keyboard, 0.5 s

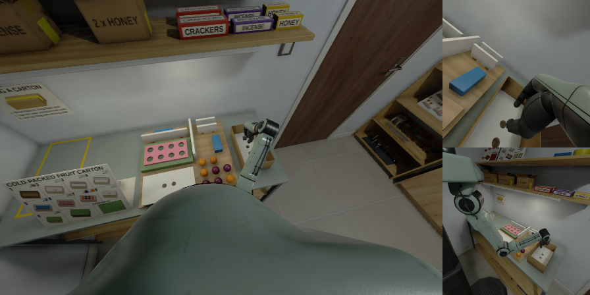R 159 719 533, 0 100 2, -22 -2 98, 18, tips 19 30 149, 20 82 150, 8 52 89, -13 48 79. Base. Head -12 57. Camera 871, 0 84 54, 100 0 0

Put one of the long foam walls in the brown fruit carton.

> a110 r12 w14
